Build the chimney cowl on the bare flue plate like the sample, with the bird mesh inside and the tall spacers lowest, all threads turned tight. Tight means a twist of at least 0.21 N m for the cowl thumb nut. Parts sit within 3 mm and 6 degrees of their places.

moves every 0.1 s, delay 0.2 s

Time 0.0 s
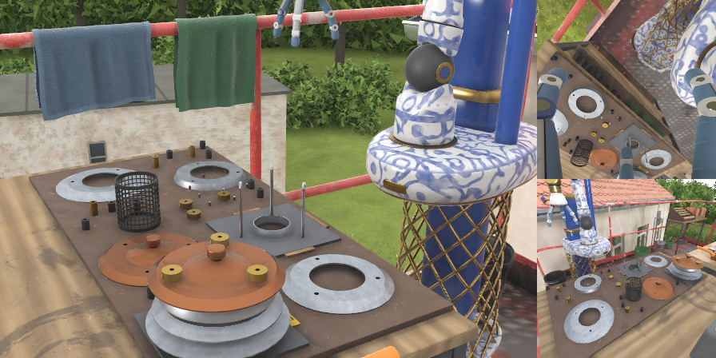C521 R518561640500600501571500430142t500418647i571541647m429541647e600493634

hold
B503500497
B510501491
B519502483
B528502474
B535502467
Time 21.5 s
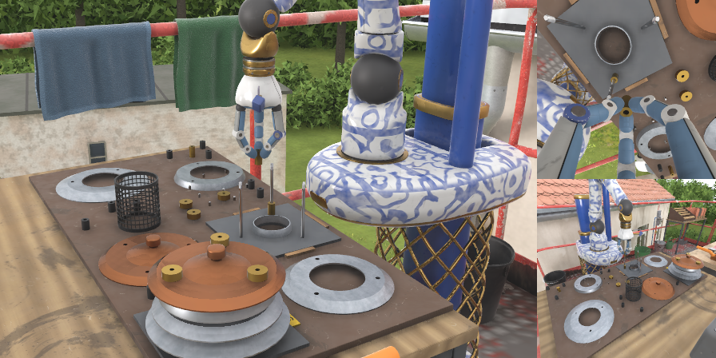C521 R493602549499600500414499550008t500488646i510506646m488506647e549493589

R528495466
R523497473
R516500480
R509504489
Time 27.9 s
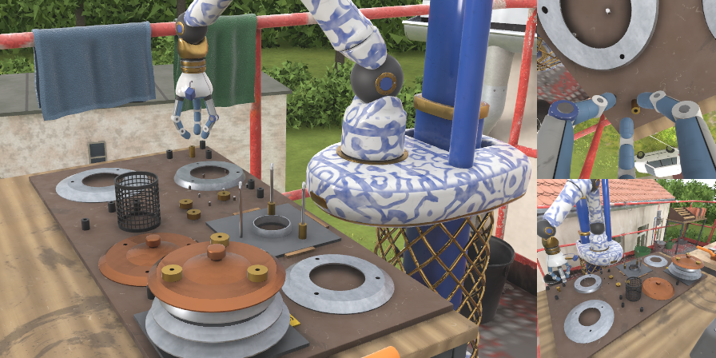C521 R454620637501600499414501550031t500476647i520512647m480512647e505511593

R498508503
R500504500
hold
hold
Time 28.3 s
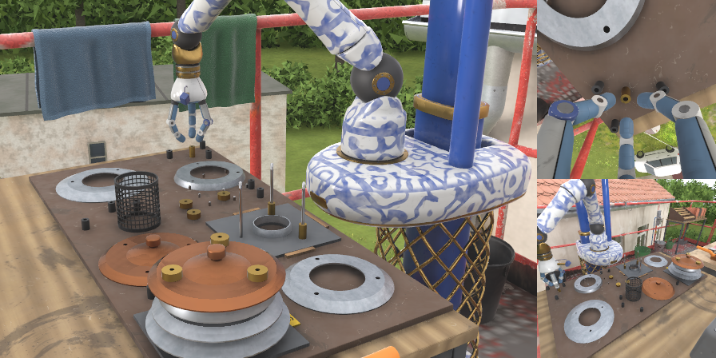C521 R450625644501600500414501550031t500476647i520512647m480512647e499515597

R500504499t500502500i498499500m501499500
R501508499t500503499i496498499m503498499
R501512500t500507497i491495496m509495496
R500513501t500504500i497498500m504498500
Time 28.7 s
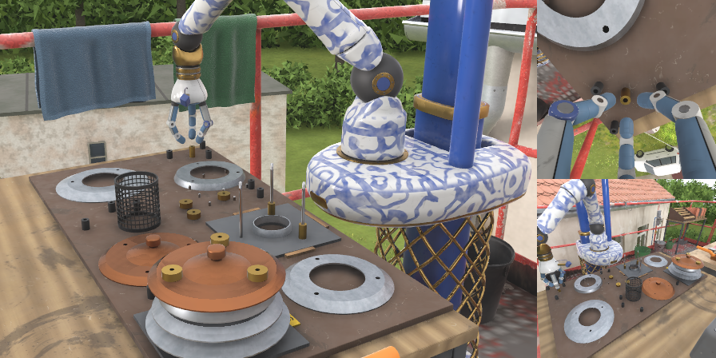C521 R450626643500600500414500550030t500477647i520512647m480512647e499515597

R500510500i498499501m502499501
R500505500t500501502i499500502m500500502
R500502500t500503501i497498501m503498501
R500501500t500504500i496498500m504498500
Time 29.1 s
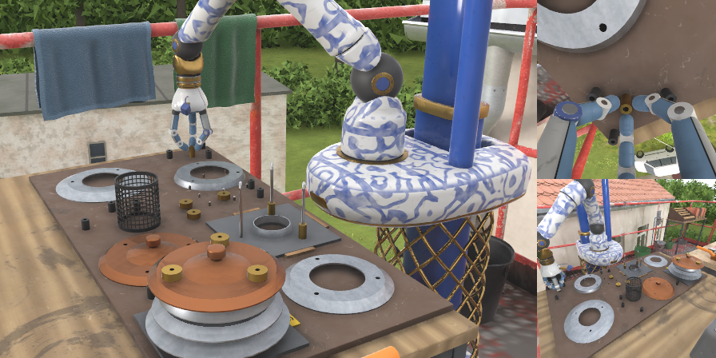C521 R451631644501600500414501550018t500482645i515508645m485509645e497518598

Rt500505500i496497500m504497500
Rt500505500i495497500m505497500
Rt500502499i497498498m503498498
R500499500t500507496i491495494m510494494
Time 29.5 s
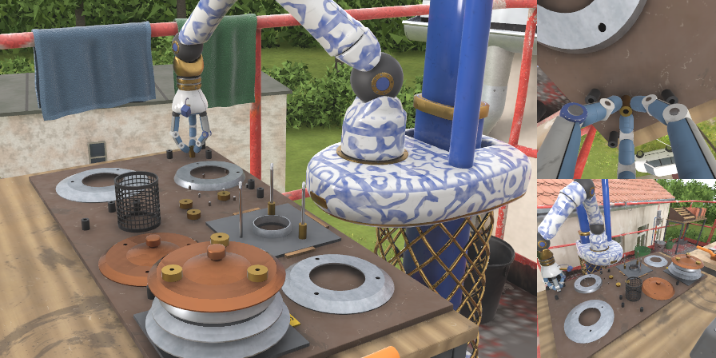C521 R451632643500600500414500550012t500486647i512507647m488507647e497518598

R500494500t500512493i485491490m515491490
R500488500t500513493i484491490m516491490
R500487500
R500489500i485492491
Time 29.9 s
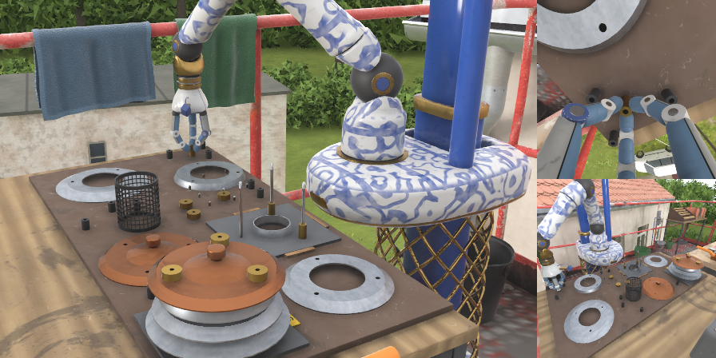C521 R451631643501600500414501550009t500487646i510506646m489506646e497517598

R501494500
hold
hold
hold
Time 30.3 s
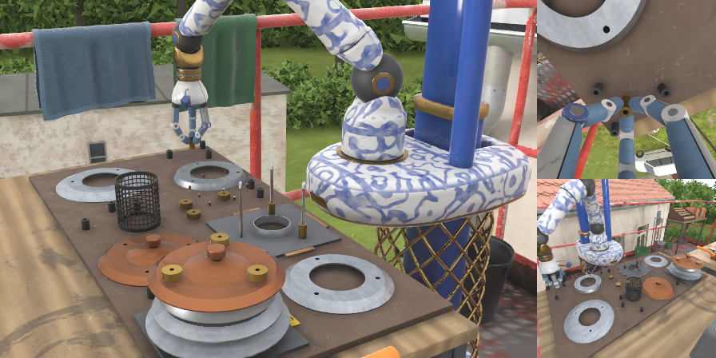C521 R451626643500600500414500550009t500487646i510506646m489507646e499515598

R501498494
R504495485
R509492471
R513491460
R515490453e525484476
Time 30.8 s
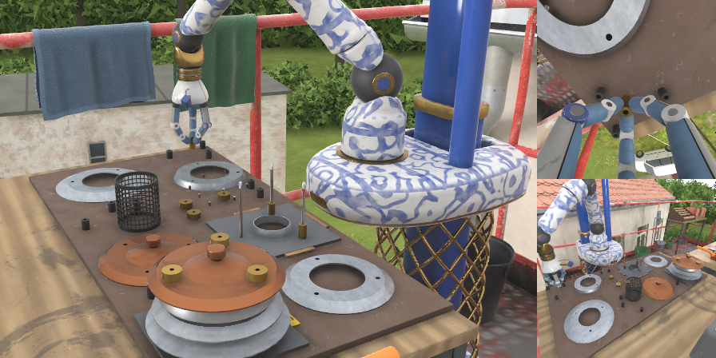C521 R452625640500600500414500550009t500487646i510506646m489507646e501514596

R515489451e527485476
R515488450e528485480
R515488451e529486484
R515489451
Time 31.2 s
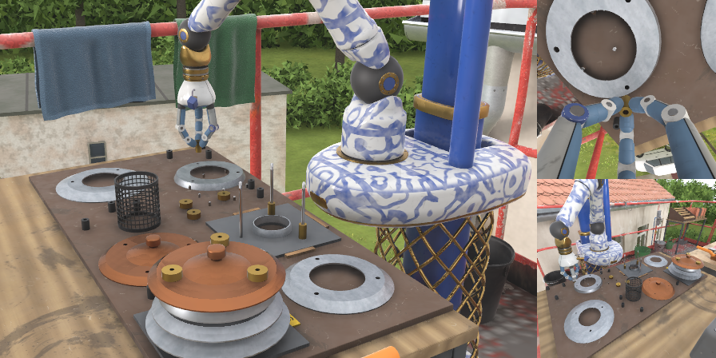C521 R458621620500600501414499550009t500487646i510506646m489507646e512506586

R515489450
R515488451
R515488451
R515489451499500499500t500511494m515490490
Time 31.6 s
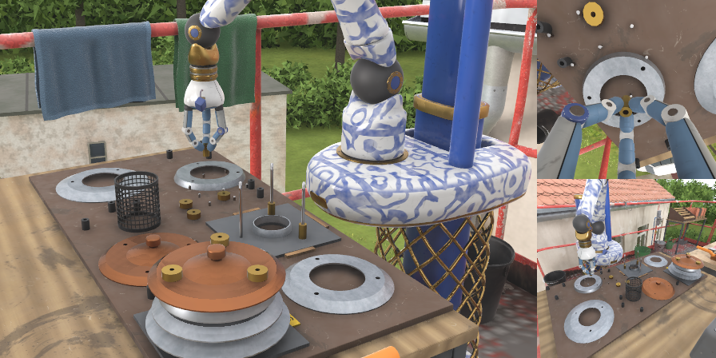C521 R463616601499600501414499550009t500487646i510506646m489507646e525501580

R514488451
R514488451
R515488451
R515488451
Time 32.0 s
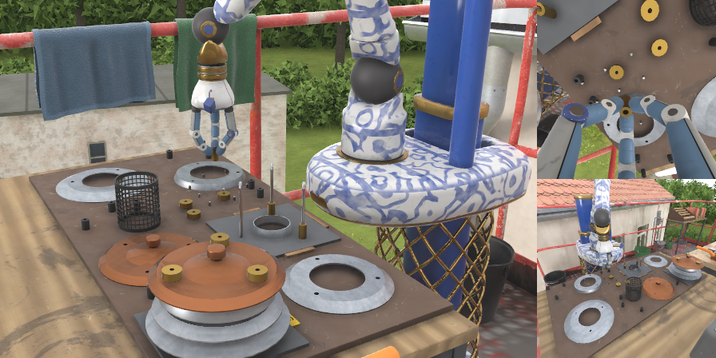C521 R470611579500600500414500550009t500487646i510506646m489506646e536497578

R515489452500500499500e511501490
R514488451e509502487
R514488451e508502487
R514489454
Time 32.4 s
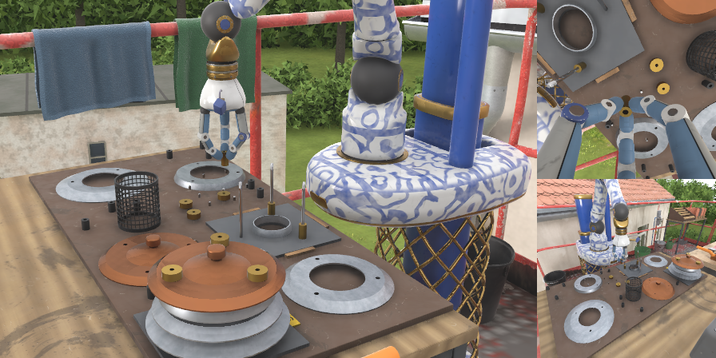C521 R477605554500600501414500550009t500487646i510506646m489506646e542497576

R513490456
R510493464
R508496474
R504502486
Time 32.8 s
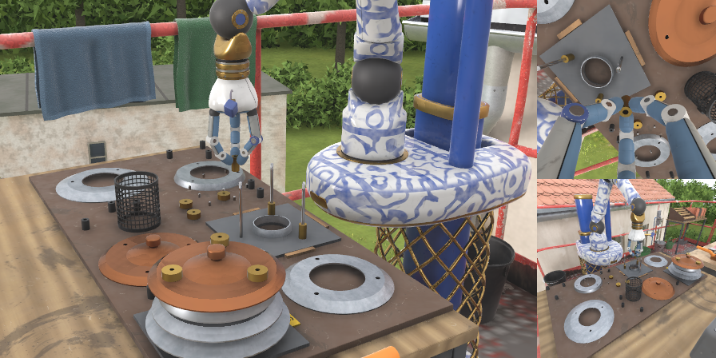C521 R483600532500600501414500550009t500487646i510506646m489506646e545498569

R502507495
R500506499
hold
hold
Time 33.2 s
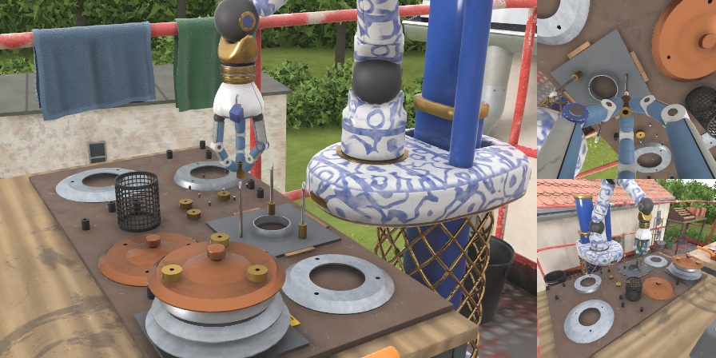C521 R485600525500600500414500550009t500487646i510506646m489506646e545500566

hold
R500500501
R499501501
R499503501
R500504500
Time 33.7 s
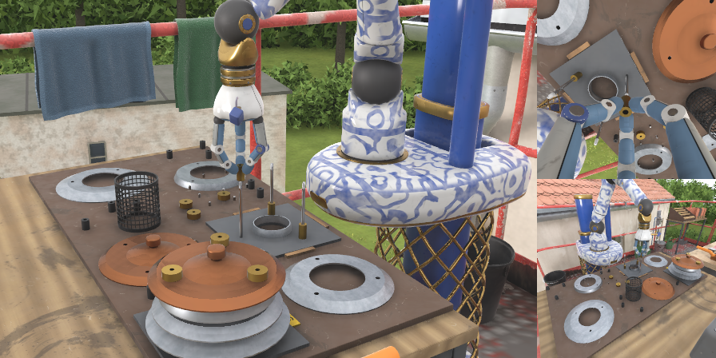C521 R485601525500600500414500550009t500487646i510506646m489506646e545500566

R500507500
R500512500
R500521500
R500530500
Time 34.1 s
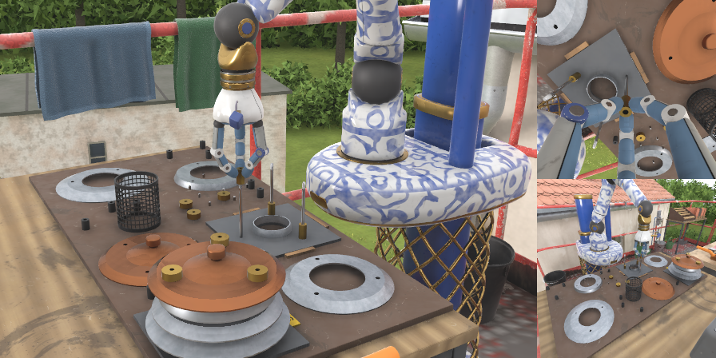C521 R485604525500600500414500550009t500487646i510506646m489506646e544500564

R500536499
R499538500
R500534500
R500527500t500509496i489494494m511492493
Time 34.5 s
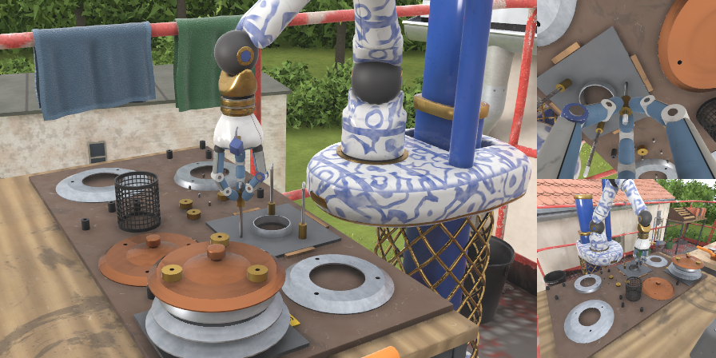C521 R485616525501600500414500550009t500487646i510506646m489506646e541504558

R500518500t500503499i496498498m504497498
R500511500t500499500i501500500m500501500
R500504500i501501500m499501500
Rt500498500i501501500m499501500
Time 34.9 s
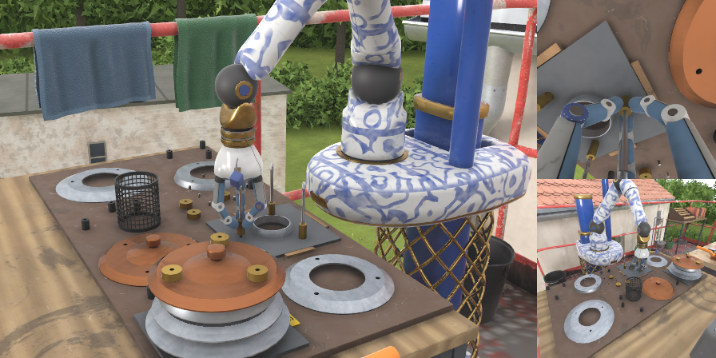C521 R485629525501600500414500550010t500487646i510506646m488506646e537509552

Rt500498500i502501500m498501500
Rt500494500i505503500m495503500
Ri506504500m494503500
Rt500496500i505503500
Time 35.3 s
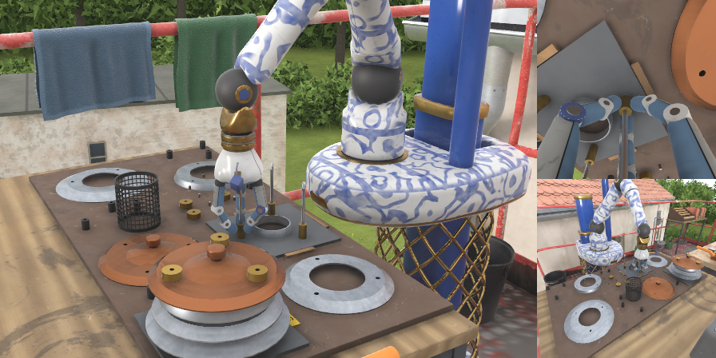C521 R485630525501600500414500550015t500484647i513507646m486508647e536509551

Rt500498500
R500498500t500497500i504502500m497502500
R500492500t500492500i508504500m493504500
R500482500t500487500i512507500m489507500
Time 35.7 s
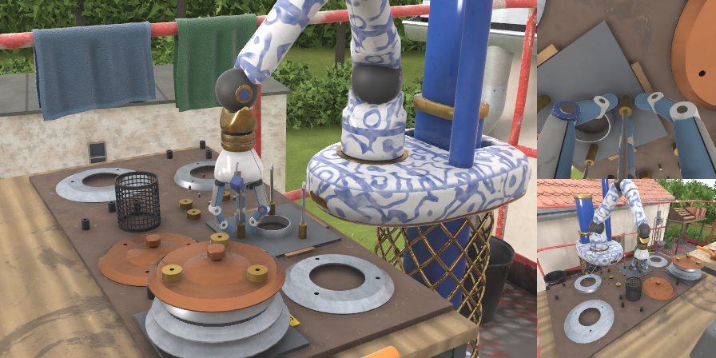C521 R485630525501600500414500550027t500479647i518511646m481511647e537509551

R500468501t500484500i515508500m486508500
R500459501t500483500i516509500m484509500
R500455501t500486500i513507500m487507500
R498458501m492505500
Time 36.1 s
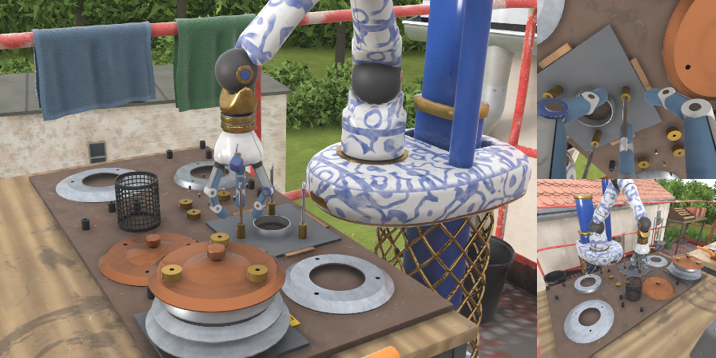C521 R485619525500600500414500550057t500463647i531518646m469518647e539506556

R494469504
R487480509
R476491515501500500500
R467498520501499500500e486506492
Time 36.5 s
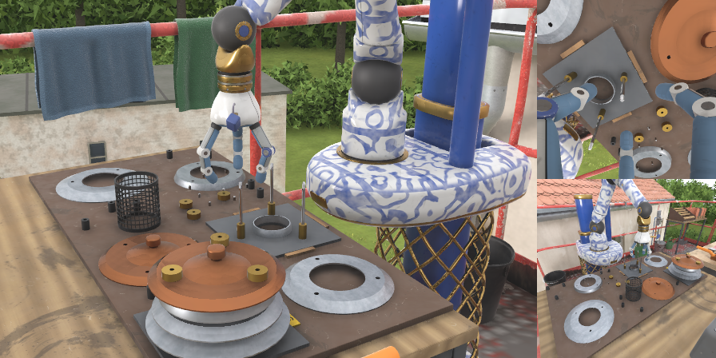C521 R484604526500600500414500550079t500452647i541523646m459524647e543500565

R461502524e481509490
R458505526501499500500
R457506527
R457506527501499501500
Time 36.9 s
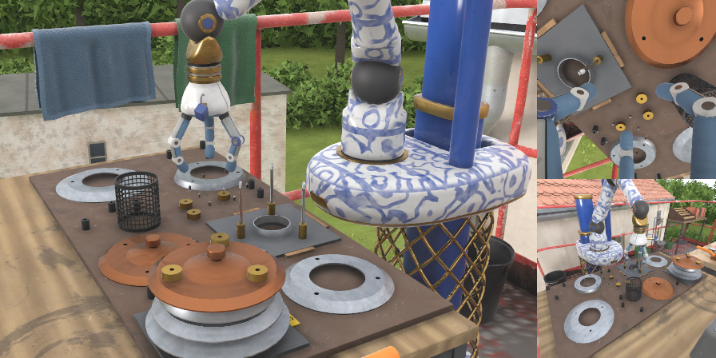C521 R468603536501600501413500550080t500452647i541524646m459524647e537502563

R457505527
R457505527501499501500
R457505527
R457505527
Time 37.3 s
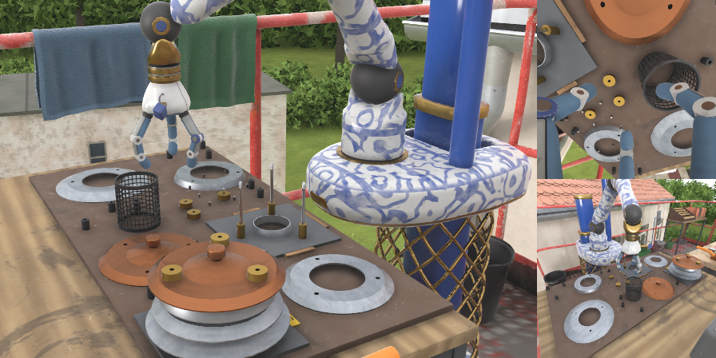C521 R448605548501600502412500548080t500452647i542524646m459524647e524509560

R457506527501499501500
R459509526
R462516523
R464522522501499501500
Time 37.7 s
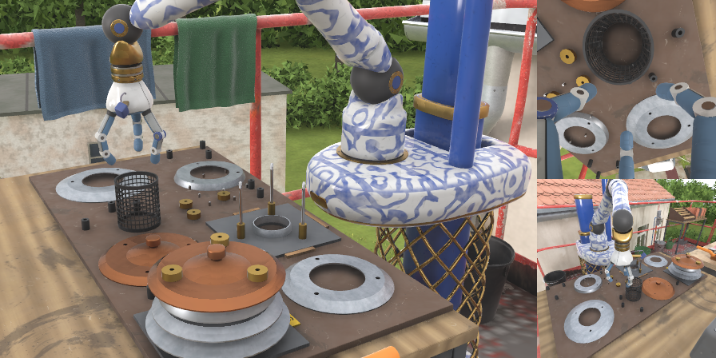C521 R429608560501600503412499547080t500452647i542524646m459524647e508518562

R465526521
R468528520
R473526517500499501500
R480521512
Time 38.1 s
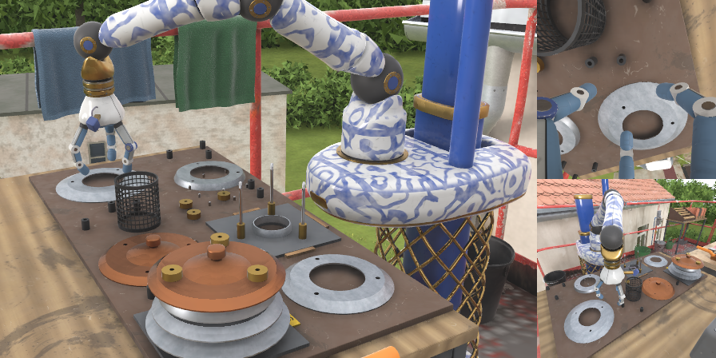C521 R414619571501600504411499546080t500452647i542524646m459524647e493531566

R489516505
R496511501
hold
hold
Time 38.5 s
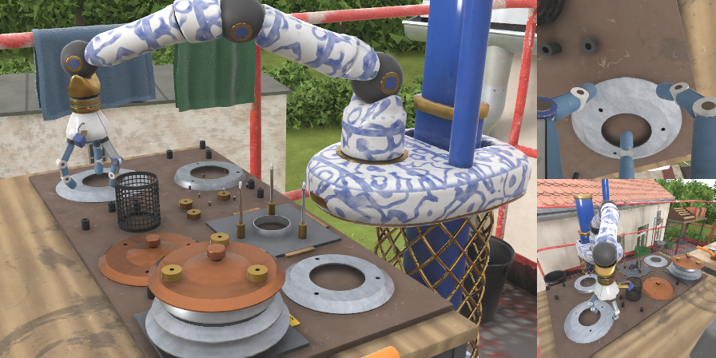C521 R406627575501600504411499545080t500452647i542524646m459524647e485542571

hold
hold
R501506499
R501512498501501500500
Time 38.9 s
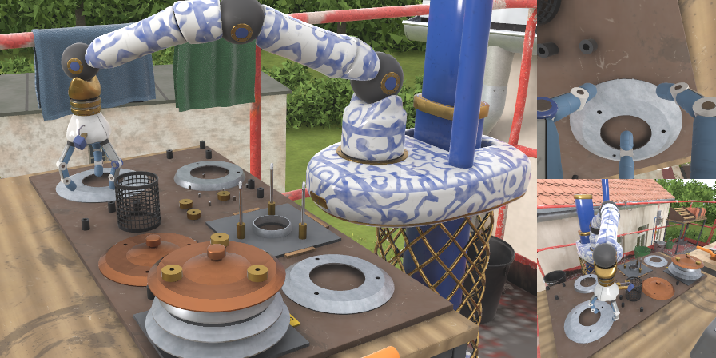C521 R406628575501600504411499545080t500452647i542524646m459524647e485542570

R501514499
R500514500
R500511500
R500507500
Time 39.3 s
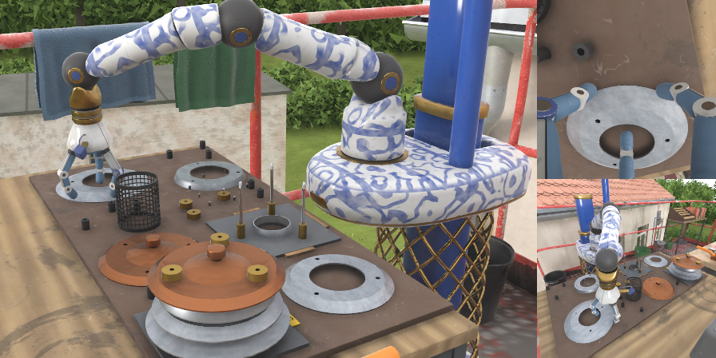C521 R407633575501600505411498546080t500452647i542524646m459524647e484544569

hold
hold
hold
Rt500505500i496498501m504497500
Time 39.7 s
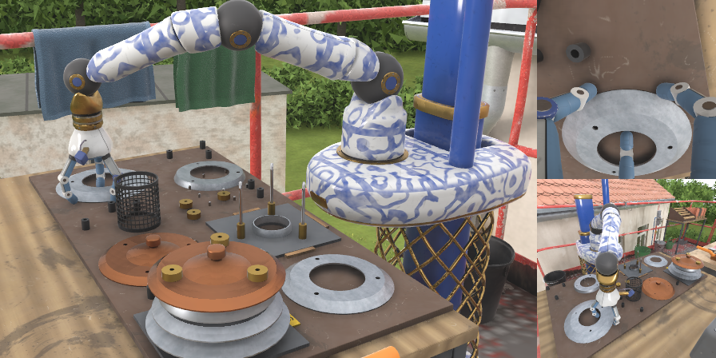C521 R407636575500600505411498546080t500452647i542524646m459524647e484545569

hold
Rt500505500m504497500
Rt500505500i496498500m505498500
Rt500505500i496498500m505498500
Rt500505500m505498500
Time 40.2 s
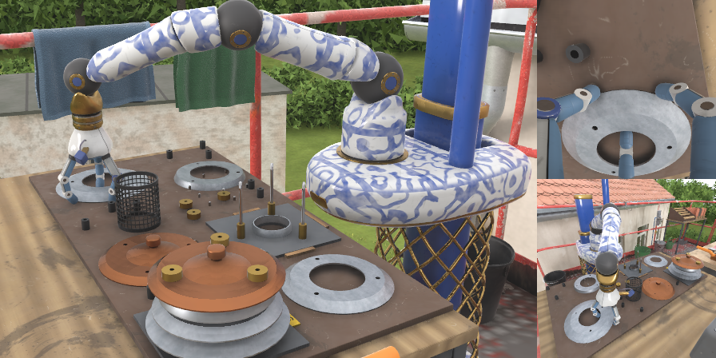C521 R407636575500600505411498546073t500457647i541523647m462521647e484545569

Rt500505500m500500499
Rt500505500
Rt500505500
Rt500503500i499500500
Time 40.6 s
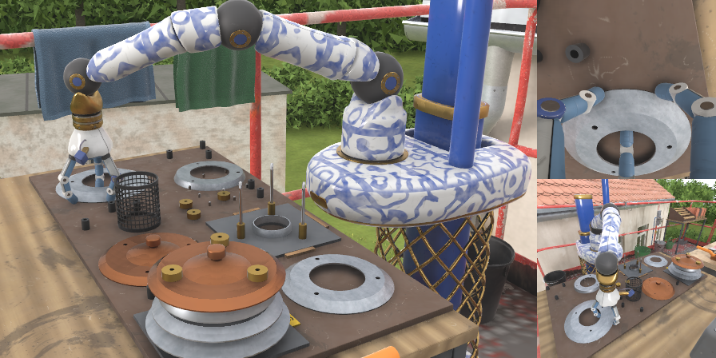C521 R406636575500600504411498546067t500463647i541523647m464521647e484545569

Rt500504499i495497500m505497500
Rt500507498i491494499m509494499
Rt500509497i489493498m511494498
Rt500509497i489493498m511493497
R500501500t500509498i493496499
hold
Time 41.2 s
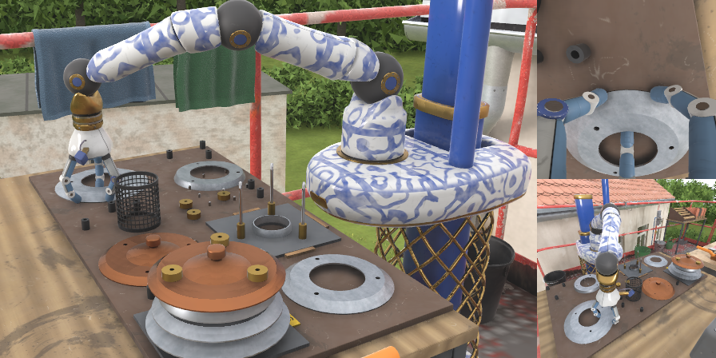C521 R407636575500600505411498546060t500466646i533519646m465522646e484545569

Ri495499499
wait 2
R500500500t500510497i492498498m514489496
R500499500i491498498m515488496
R500496500
R500494500
R500491500
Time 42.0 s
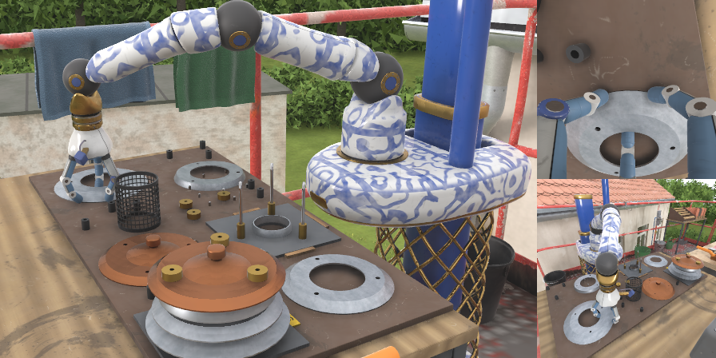C521 R407636575501600505411499546058t500467646i533518646m465522646e484546569

R500490500
Rt500511497i491496498m515489496
hold
R500498500
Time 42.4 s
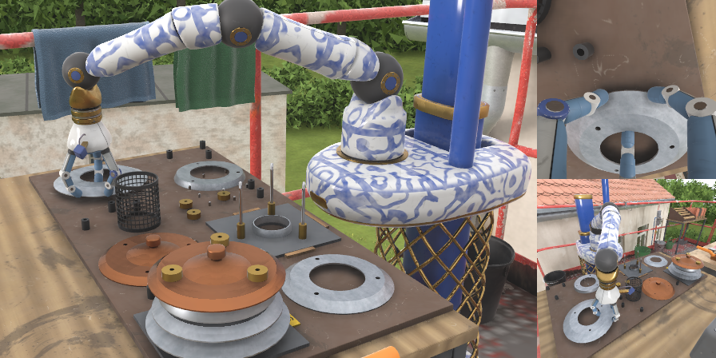C521 R407633574501600504411499546058t500467646i533518646m465522647e484544570

hold
hold
hold
R502492499t500511496i490497497m516487495
R506484498501499500500m517487495
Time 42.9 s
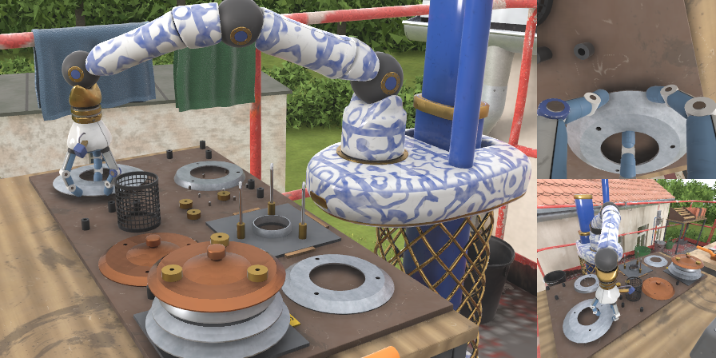C521 R407632574501600504411499546058t500468646i533516646m465523647e484544570

R516477492e515480489
R526473485501498500500e524471484
R533469480501497500500e531464485
R537467479501497500500e534463488
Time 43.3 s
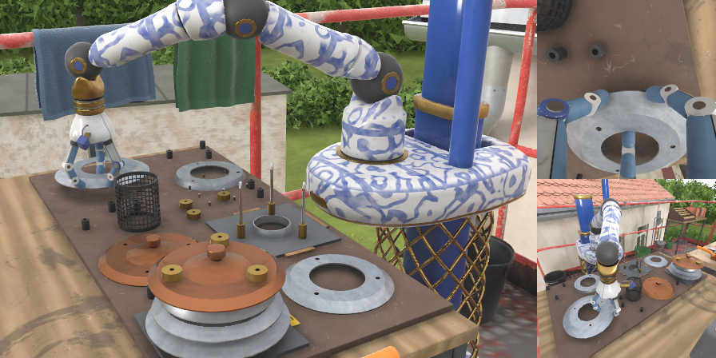C521 R410626573501600505411498545057t500468646i533516645m465523647e488538568

R539468478501497499500e536466490
R541472476501497499500e537470492
R543480475501497499500e538473493
R546488473500497499500e537476494
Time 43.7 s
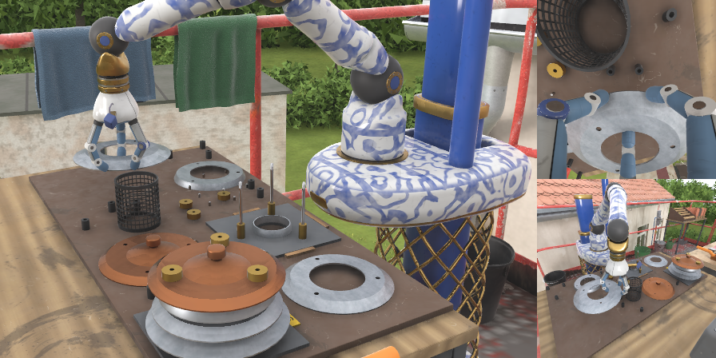C521 R425612563500600505409498541057t500468646i532515645m465523647e503522562

R547492473501496499500
R547493473501496499500
R546493472501496500500
R546493473501496500500
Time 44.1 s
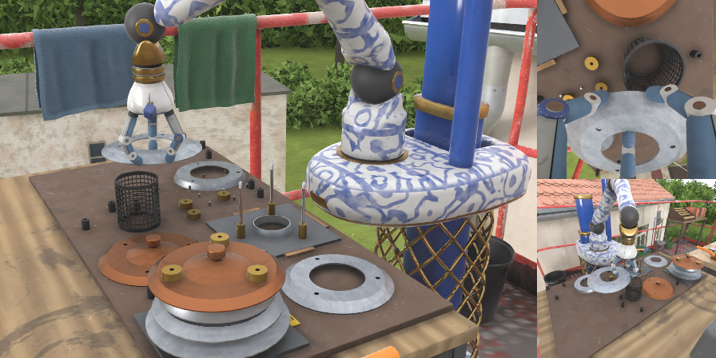C521 R445606552499600506407497536057t500468646i533515645m465523647e520511560

R547493473501497499500
R546494473501497499500
R546494473501496499500
R546494473501496499500
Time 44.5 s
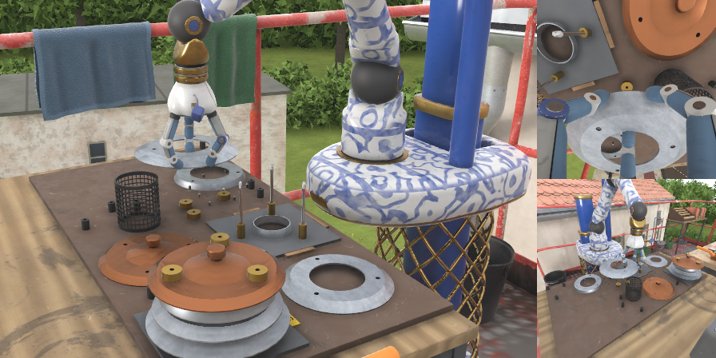C521 R466603539499600506405497531057t500468646i532515645m465523647e535503563

R546496473501496500500
R546499473501496500500
R544500474501497499500
R541500476500497499500e515499499
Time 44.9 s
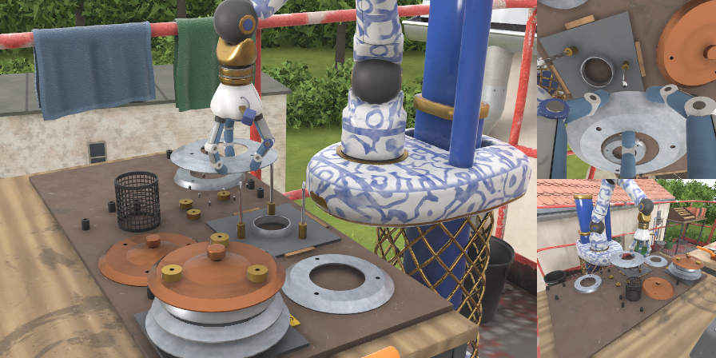C521 R486601527498600507403496525057t500468646i532515645m465523647e545499567

R533501481500497500500
R524501486501498500500
R513504492
R505507497
